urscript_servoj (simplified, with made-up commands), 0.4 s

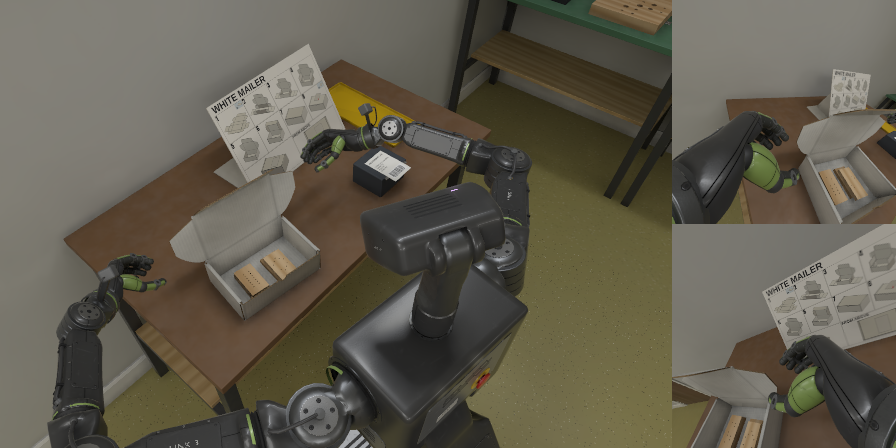R joints 76 61 -76 84 123 -34 32, 604 -225 1072, 5 89 -46, 99 -10 -9, 46, tips 15 16 124, 21 77 125, 4 78 125, -12 78 122, -27 80 109. L joints 102 68 -110 90 144 -31 6, 561 254 1065, 0 -80 -61, -100 2 -2, 46, tips 15 -16 124, 21 -77 125, 4 -77 125, -13 -78 121, -27 -79 109. Torso joints 438. Base. Camera -193 379 1984, 49 -42 -76, -65 -76 0
right: servoj([1.3241, 1.0621, -1.3321, 1.4684, 2.1409, -0.5887, 0.5666])
right: rq_move(133)
right: set_thumb([0.015, 0.016, 0.124])
right: set_index([0.021, 0.077, 0.125])
right: set_middle([0.004, 0.078, 0.125])
right: set_ring([-0.012, 0.078, 0.122])
right: set_little([-0.027, 0.080, 0.109])
left: servoj([1.7769, 1.1790, -1.9279, 1.5673, 2.5098, -0.5340, 0.1134])
left: rq_move(134)
left: set_thumb([0.015, -0.016, 0.124])
left: set_index([0.021, -0.077, 0.125])
left: set_middle([0.004, -0.077, 0.125])
left: set_ring([-0.013, -0.078, 0.121])
left: set_little([-0.027, -0.079, 0.109])
set_torso([0.438])
set_base([0.000, 0.000, 0.0000])

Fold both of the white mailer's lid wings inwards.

right: servoj([1.2879, 1.0352, -1.2991, 1.4366, 2.1841, -0.5648, 0.5462])
right: rq_move(132)
right: set_index([0.021, 0.078, 0.125])
right: set_ring([-0.012, 0.078, 0.121])
right: set_little([-0.027, 0.081, 0.109])
left: servoj([1.5557, 1.0526, -1.7055, 1.4098, 2.5961, -0.4884, 0.2613])
set_base([0.000, 0.000, -0.0001])
